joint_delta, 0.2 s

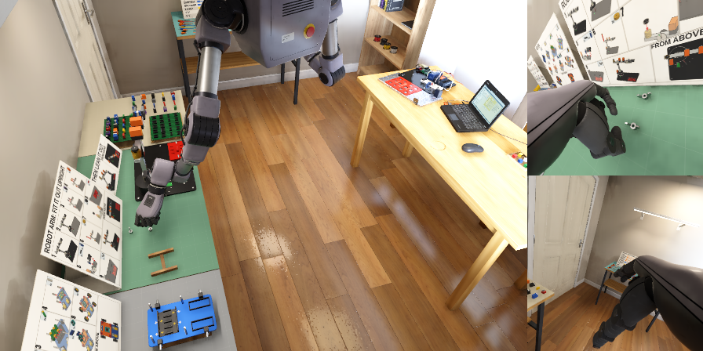R joints -8 14 136 10 -64 29, 473 -277 1247, 43 27 -86, 90 -22 38, 96, tips 15 -12 123, 26 105 124, 5 106 125, -16 106 122, -40 102 103. L joints -46 31 79 -6 -56 138, -2 597 875, 0 0 -100, 42 -91 0, 10, tips 16 -28 107, 22 -63 108, 5 -44 72, -11 -40 65, -27 -38 58. Torso joints 795. Base. Camera -959 763 1947, 59 -43 -69, -59 -81 0

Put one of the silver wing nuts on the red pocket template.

R500501500500500500500 L515494482496507494505t500502502i500495502m500500502r500500501l500500502
